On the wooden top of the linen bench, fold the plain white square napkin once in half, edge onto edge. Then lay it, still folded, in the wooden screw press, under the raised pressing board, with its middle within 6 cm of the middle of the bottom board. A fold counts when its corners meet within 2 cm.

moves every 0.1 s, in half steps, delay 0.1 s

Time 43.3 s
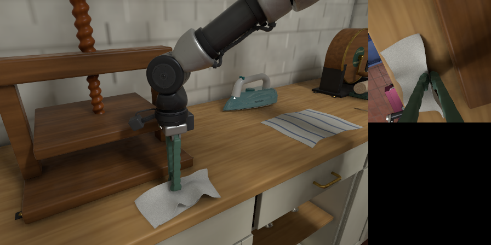C523 R493596365500600500463500593002e569483351

hold
hold
R506498498500490500500
R508498493500478500500
R509498489500470500500
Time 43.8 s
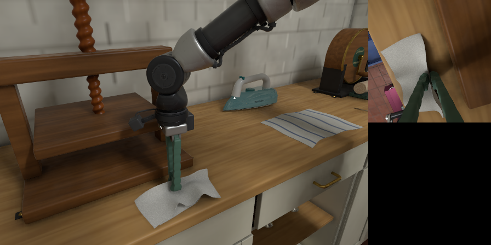C523 R493596364500600500458500591002e570483351

R511498488500466500500
R512498487498464501500
R511498488498464501500
R511498488500464500500
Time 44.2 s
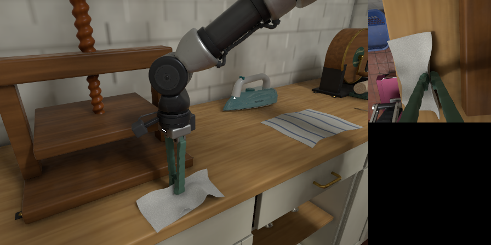C523 R494595361499600500436500577002e571481352

R512498487500464500500
R512498487500462500500
R512498489500462500500
R511498488500464500500
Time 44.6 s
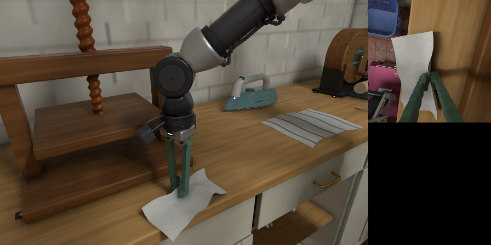C523 R496596358500600500417500556002e572479352

R511496488500466500500
R511498488500472500500
R509498492500478500500
hold
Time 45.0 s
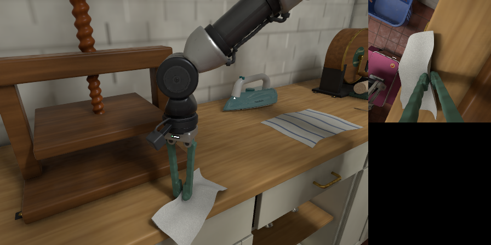C523 R498595356500600500407500537002e573478353

R503498500498496501500
R504500502
hold
hold
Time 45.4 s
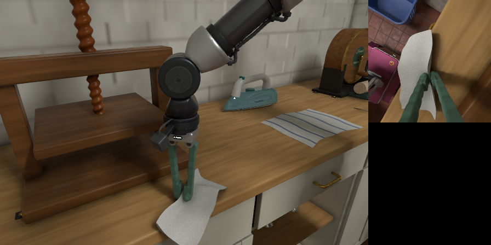C523 R498595355500600499405500531002e573477353

hold
hold
hold
hold
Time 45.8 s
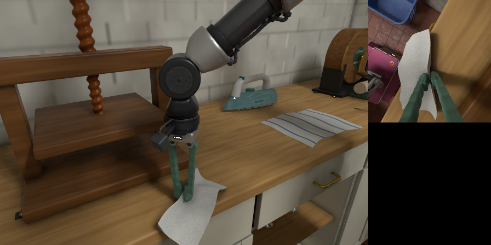C523 R498595355500600499405500531002e573477353

hold
hold
hold
hold
